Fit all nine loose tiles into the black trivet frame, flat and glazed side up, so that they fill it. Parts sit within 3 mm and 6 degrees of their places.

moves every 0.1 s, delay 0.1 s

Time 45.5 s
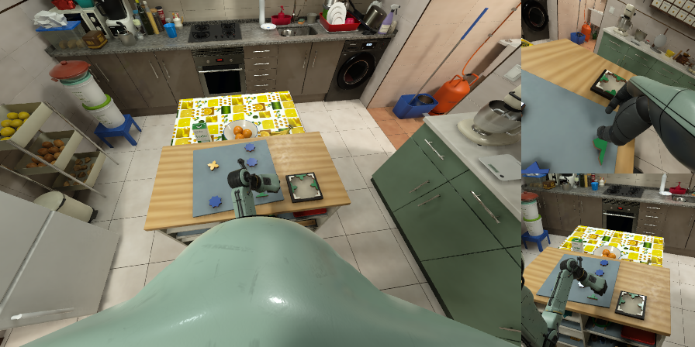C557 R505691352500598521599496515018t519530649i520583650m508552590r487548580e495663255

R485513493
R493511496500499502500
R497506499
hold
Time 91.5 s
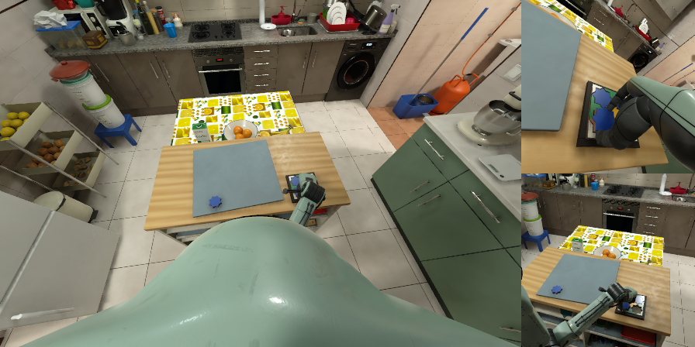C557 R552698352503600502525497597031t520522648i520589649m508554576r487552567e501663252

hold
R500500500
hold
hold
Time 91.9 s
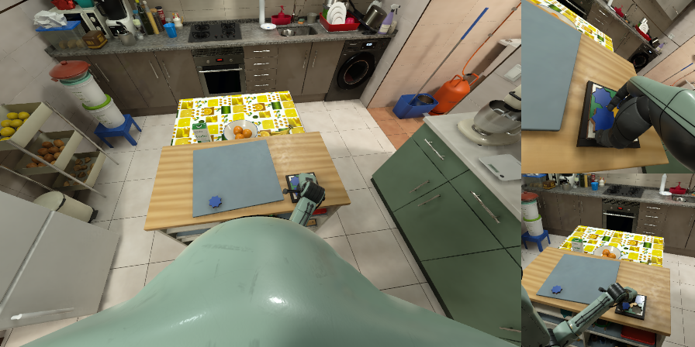C557 R552698352503600502525497597031t521521649i520590649m508554576r487552567e501663252

Rt501509499i501491499
Rt500503500i500497500
Rt500499500i500501500
hold
Rt500499500i500501500
Ri500501500
Rt500498500i500502500
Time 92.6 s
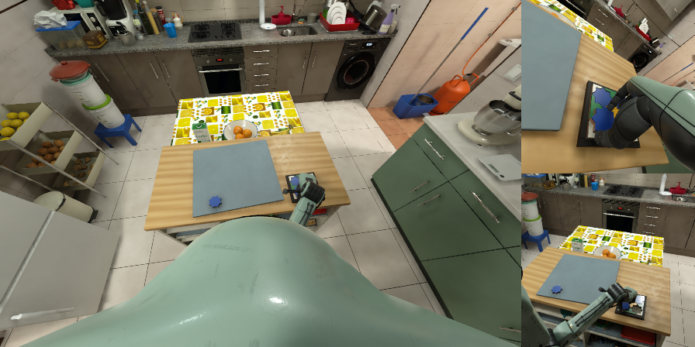C557 R552698352503600502525497597034t520520649i519591650m508554576r487552567e501663252

Rm500499503r500499502
Rm500499507r500498506
Ri500501500r500499507
Rt499500500m500500507r500499507
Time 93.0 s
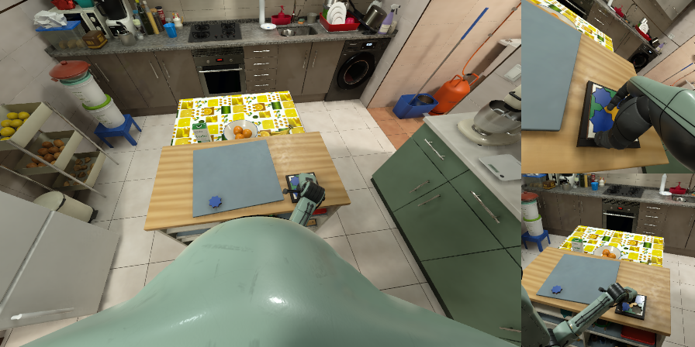C557 R552698352503600502525497597036t520518649i519593650m508553579r487551569e501663252

Rm500500506r500499506
Rm500499506r500498505
R500498500
R500491500
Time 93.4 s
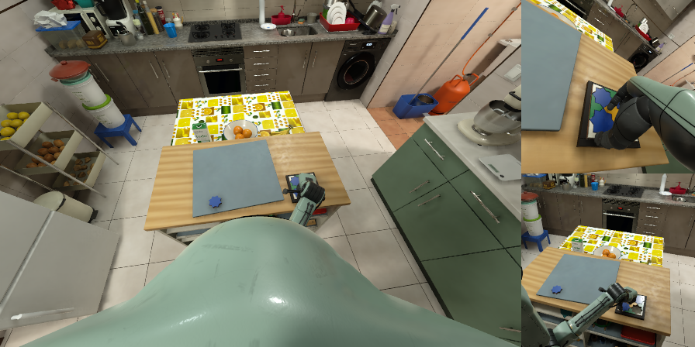C557 R552698352503600502525497597036t519518649i519594650m508553588r487549578e501663252

R498483500r500500501
R484479498500498500500
R468480496500496500500t500499500i500502501
R456487494500495500500t500496500i500505501
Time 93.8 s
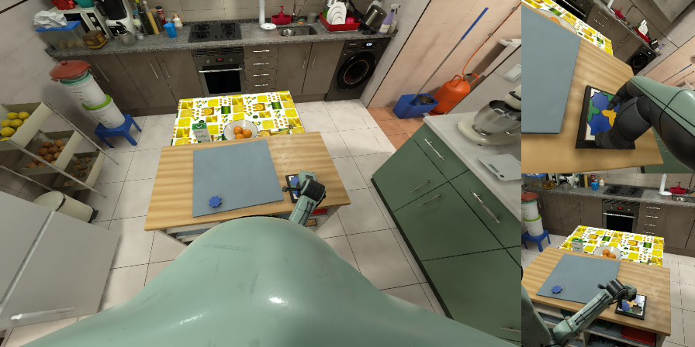C557 R549692352503600502524497597036t519518649i519594650m508552589r487548580e501663252

R449494493500494501500i500504500
R447498492499494501500
R447500492499494500500
R447501492500493501500
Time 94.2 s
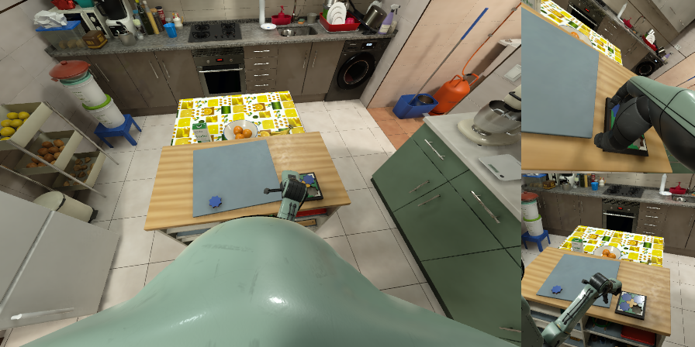C557 R528688350504600502516497599041t519514649i519598650m508552589r487548580e497663244

R448500493500493501500
R448500494500494501500
R448501493500494501500
R448501493500493501500
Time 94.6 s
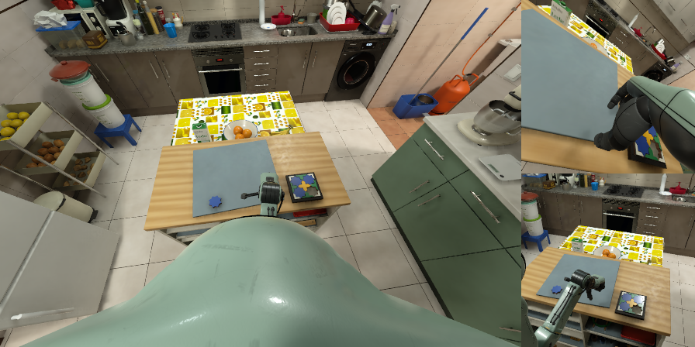C557 R504688347504600503506497600042t519514649i519598650m508552589r487548580e496663237

R447502493500493501500
R447501494500494502500
R447500495500494502500
R447500494500494501500
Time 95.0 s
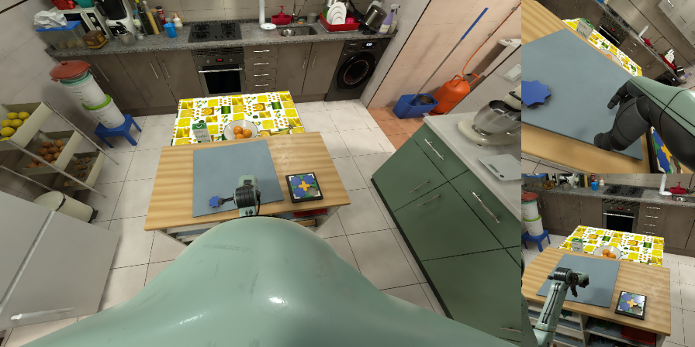C557 R481688344503600503497497600042t519514649i519598650m508552589r487548580e499663235

R448502493499494501500
R450504493499494501500
R454506495500494501500
R462509496500495501500
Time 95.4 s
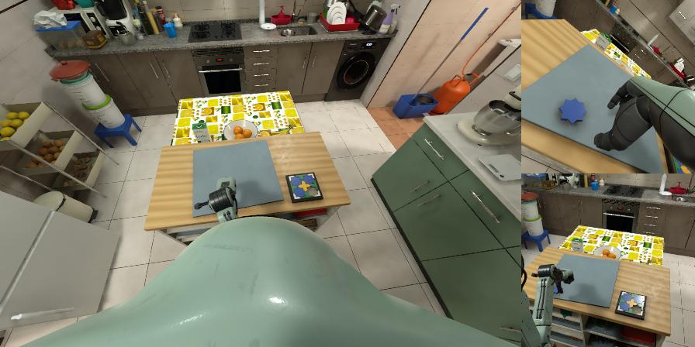C557 R458689342503600503488497599042t519514649i519598650m508552589r487548580e499663240

R472511497500496501500
R484512498
R494511499
R498506500
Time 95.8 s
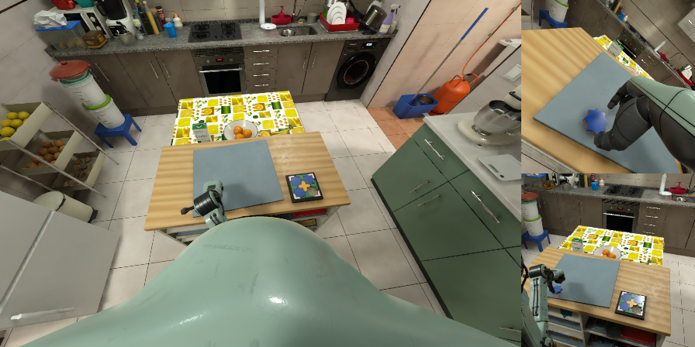C557 R445694340503600504482497598042t519514649i519598650m508552589r487548580e498663243

hold
hold
hold
R498502501
R496503503
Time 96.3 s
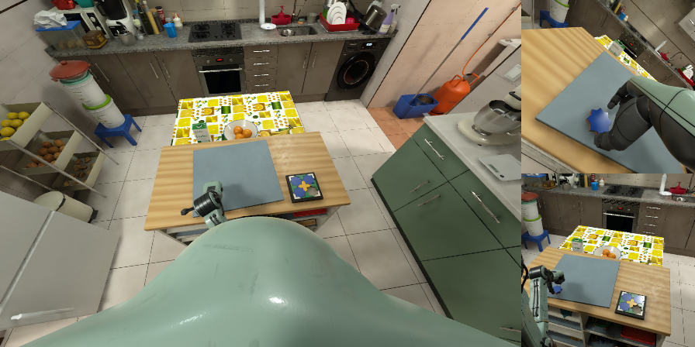C557 R444695340502600503482497598042t519514649i519598650m508552589r487548580e498663243

R497505503
R498506502
R499508501
R500509500
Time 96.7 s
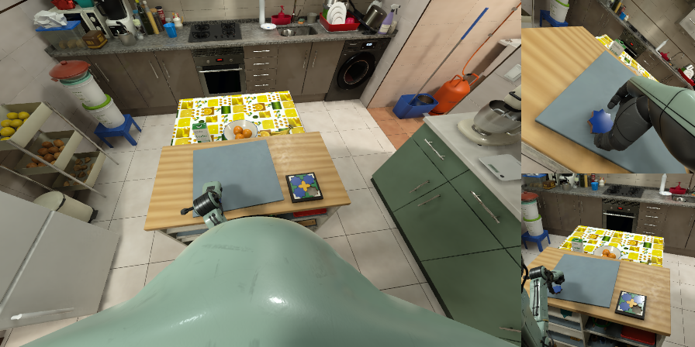C557 R443697341502600503482497598042t519514649i519598650m508552589r487548580e498663244

R500507500
R500505500
hold
hold
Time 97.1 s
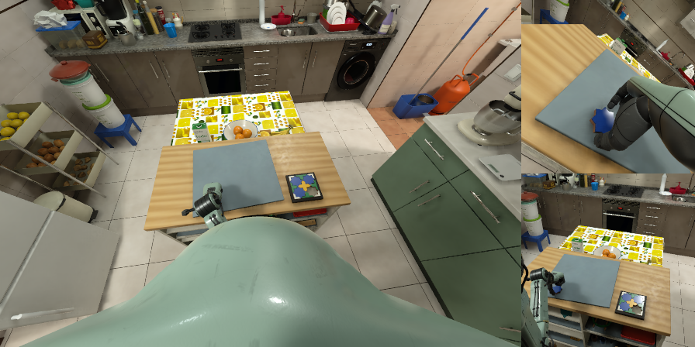C557 R443701341502600503482497598042t519514649i519598650m508552589r487548580e498663243

hold
R500500500t500504500i500496500
R500501500t500508500i500493500
Rt500511500i500490500
Rt500511500i500489500
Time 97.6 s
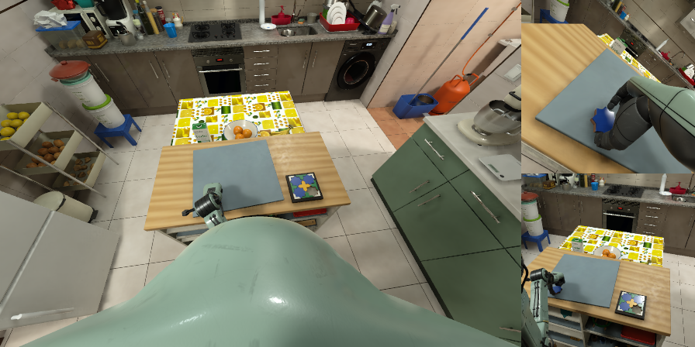C557 R443701341502600503482497598037t519517649i519595650m508552589r487548580e498663243

Rt501502500i501497500
Rt501506499i501493499m500500497r500500497
Rt501511498i502488498m500499496r500500496
hold
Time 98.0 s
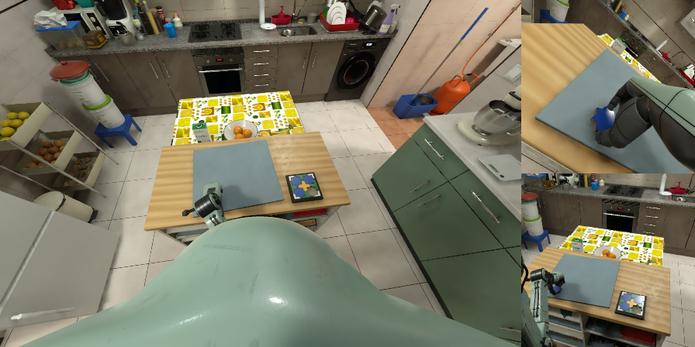C557 R443701341502600503482497598031t519521649i520591650m508552588r487548578e498663243

R500497500t501514498i502486498m500500496r500500496
R501494500m500500496
R502487500m500500496r500500497
R506481500i501487498m500500496r500501497
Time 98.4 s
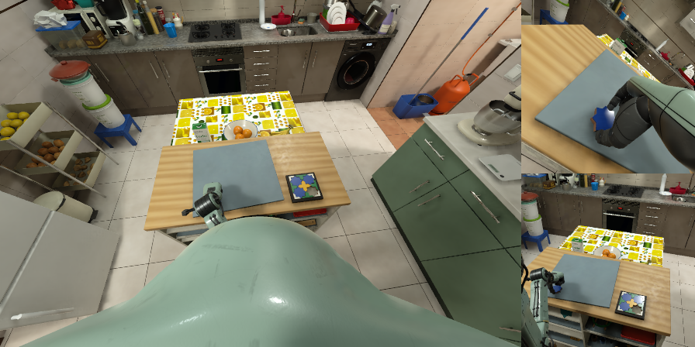C557 R443699341502600504482497598030t519522649i520590650m508552583r487548574e498663243

R518477502500502500500
R531478504500504500500m500500496r500501497
R542484505499504500500
R549492506499504500500m500501498r500501497
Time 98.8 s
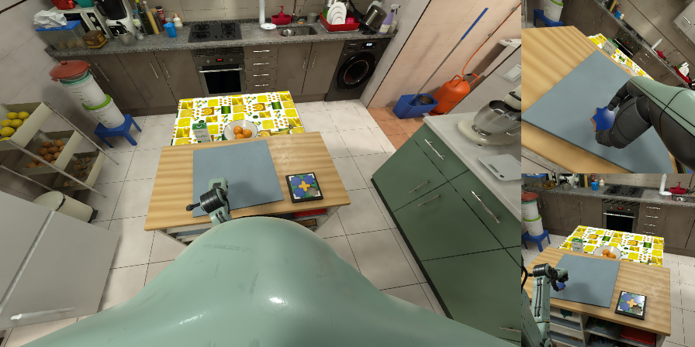C557 R453690342502600504486497599030t519522649i519590650m508552578r487549570e499663242

R551497506500505500500
R550500505500506499500m500502499r500501498
R551501506500505499500
R551501507500505499500
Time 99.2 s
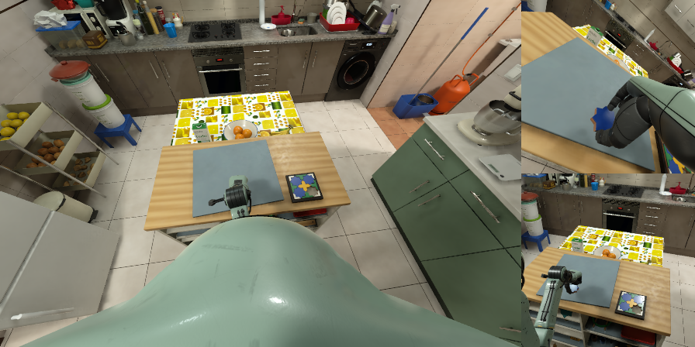C557 R476689344501600502493498600031t519522649i519590650m508553576r487551568e499663237

R551500506500506499500
R549499506501505499500
R549499507501505499500
R549500507500505498500
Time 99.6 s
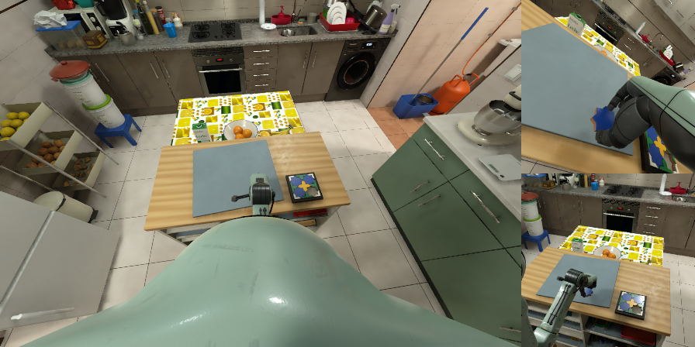C557 R498689347501600503501497600031t519522649i519590650m508554576r487551567e497663236

R550500507500505498500
R551499507500506499500
R551499506500506499500
R550500507500505499500
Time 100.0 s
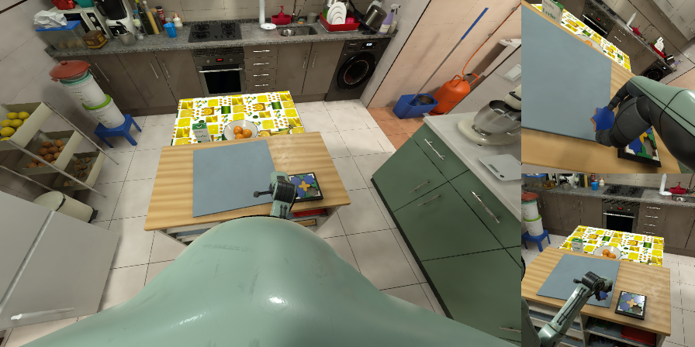C557 R521688349502600503509497600031t519522649i519590650m508554576r487551567e496663241

R550501507500505499500
R551501507499505499500
R551500507499505499500
R551499507500505499500
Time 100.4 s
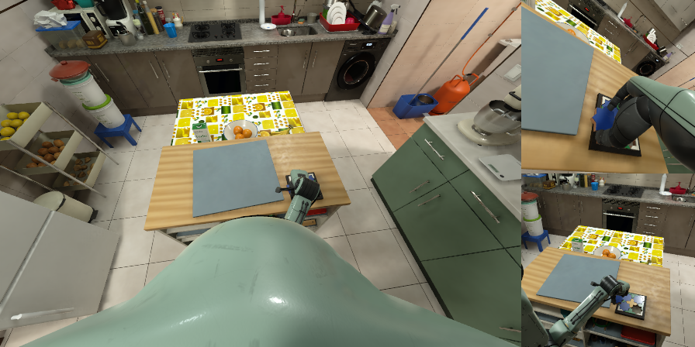C557 R544689352502600502516498599031t519522649i519590650m508554576r487551567e500663251

R547503507500505499500
R543507507500505499500
R534510505500504499500
R525513503500503499500
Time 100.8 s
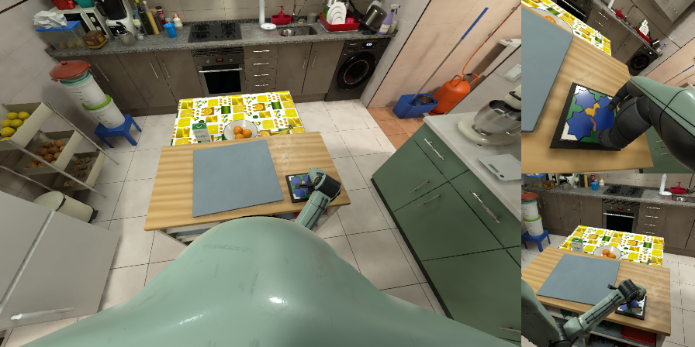C557 R564691355502600502523498597031t519522649i519590650m508554576r487551567e508662260

R514513502
R505509501
R501505500
hold
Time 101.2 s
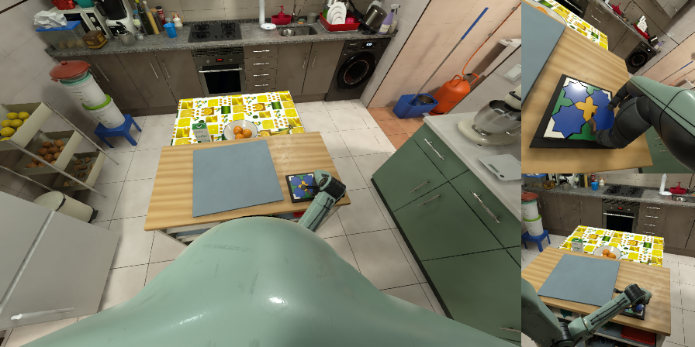C557 R569696355503600502525498597031t519522649i519590650m508554576r487551567e510661262

hold
hold
R499500500
R499502499
R499503498501501500500
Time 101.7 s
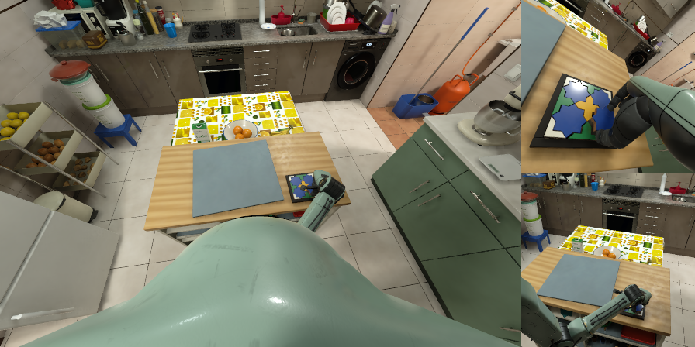C557 R569696355503600502525498597031t519522649i519590650m508554576r487551567e510661261

R499504499
R499504500500500500500
R499503500
hold
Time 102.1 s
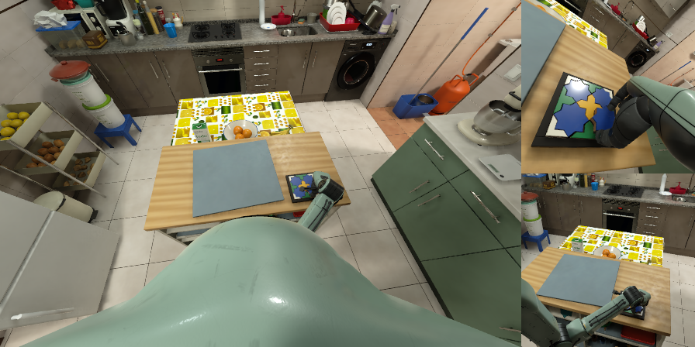C557 R569698355503600502525497597031t519522649i519590650m508554576r487551567e509661261

Rt500514498r499501500
hold
hold
hold
R500500500
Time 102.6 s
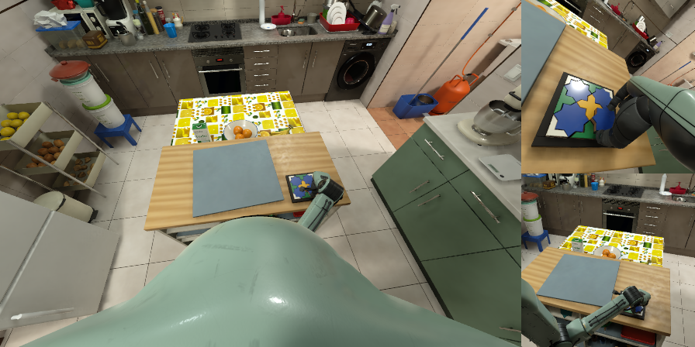C557 R569698355503600502525497597031t519522649i519590650m508554576r486552567e509661260

hold
R500500500500498500500
R500501499
R500503499
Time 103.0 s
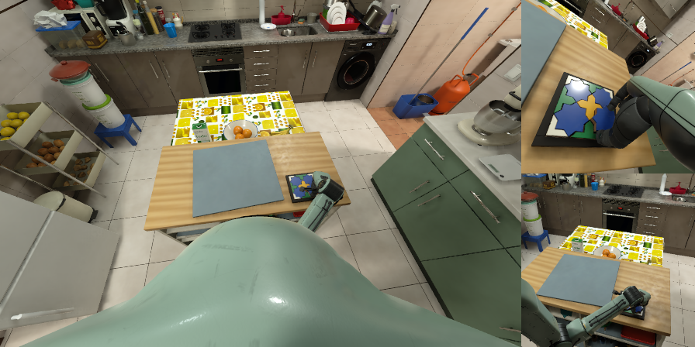C557 R569698355503600503524497597031t519522649i519590650m508554576r486552567e509661260

R500504500
hold
hold
R500502500
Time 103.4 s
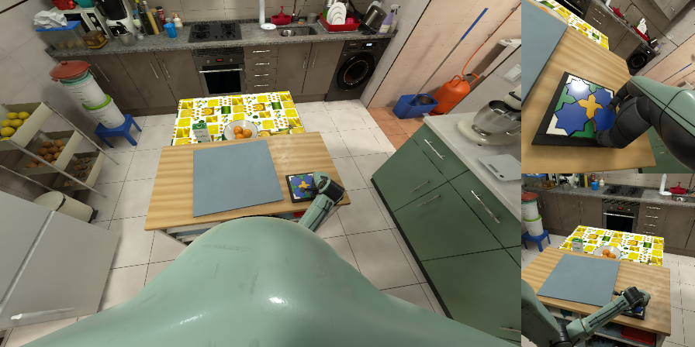C557 R569698355503600503524496597031t519522649i519589650m508554576r486552567e510661261

Rt501510499i502490499
Rt500503500i500497500
Rt500499500i500501500
hold
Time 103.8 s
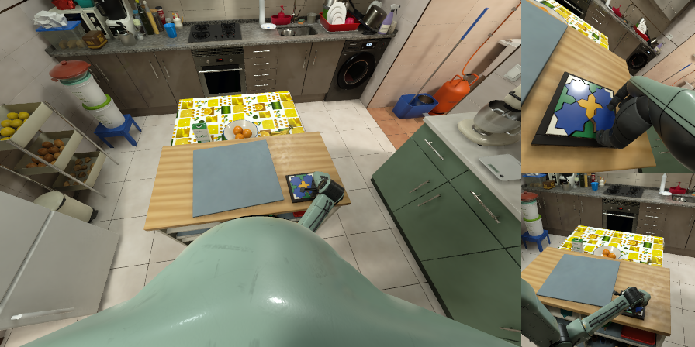C557 R569698355503600503524496597031t518521649i520590650m508554576r486552567e509661260

Ri500501500
Rt500499500
Rt500497500i500503500
Ri500503500
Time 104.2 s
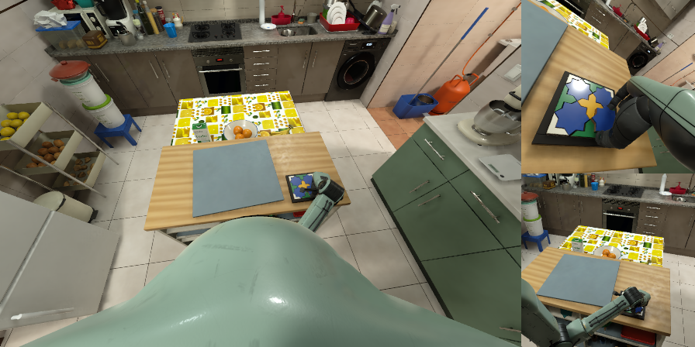C557 R569699355503600503524497597034t518520649i519592650m508554576r486552567e509661260

Rt500497500i500503500
Rt500499500i500502500
hold
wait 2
R500495500i500499500
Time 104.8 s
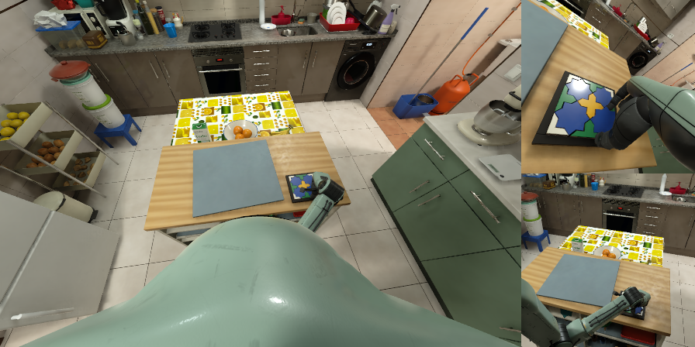C557 R569699355503600502524497597038t518517649i519595650m508554576r486552567e509661260

R500489499
R500486499m500499505r500498505
R501487501t501502500i500498500m499499514r501497512
R504492503t501505500i500495500
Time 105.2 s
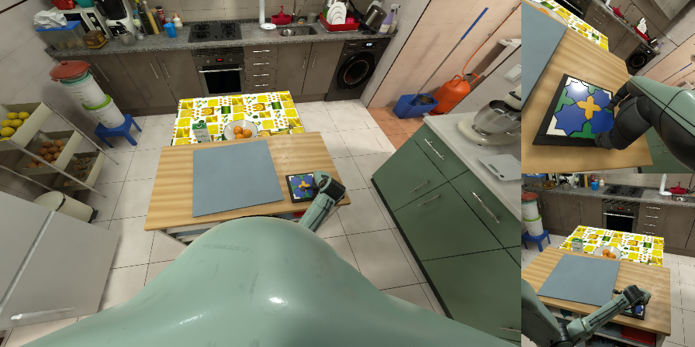C557 R569695354503600503524497597038t518517649i519594650m508554577r486551568e510661261

R507497505i500495500
R508499505t500505500i500495500m500500502
R508500504t500505500i500495500r500500501
R505500502t500505500i500495500
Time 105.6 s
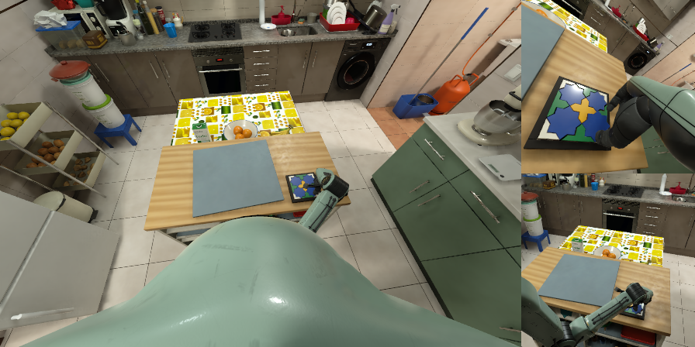C557 R572693356503600502524497597030t519521649i519590650m508552590r487549579e512660263

Rt500505500i500495500
Rt500505500i500495500
Rt500505500i500495500
Rt500505500i500495500
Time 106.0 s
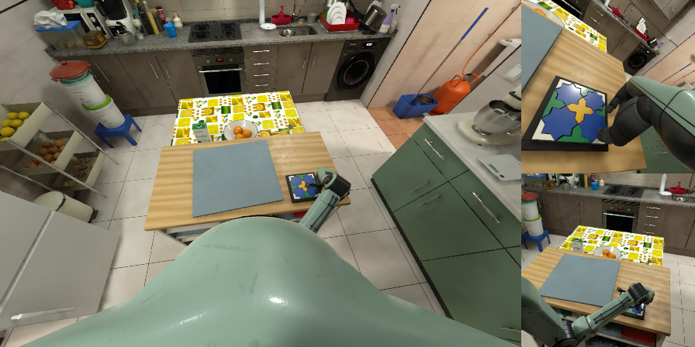C557 R573693357503600502524497597022t519527649i520584650m508552590r487549580e513660264

Rt500506500i500495500
Rt500506500i501495500
Rt500506500i501494500
Rt500505500i501494500
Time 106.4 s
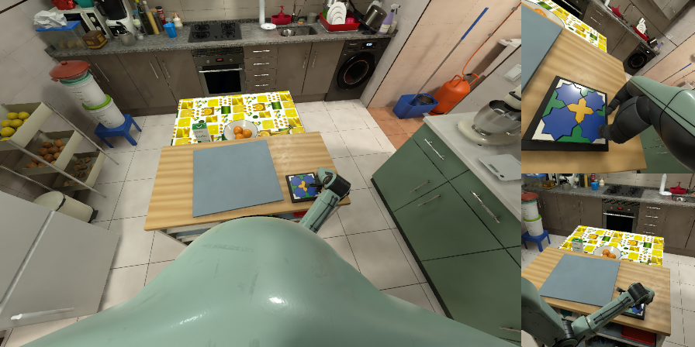C557 R573693357503600502524497597012t519534649i520579650m508552590r487549580e513660264

Rt500506500i500495500
Rt500506500i500495500
R500502501t500506500i500495500
R500504500t500503499i500497499
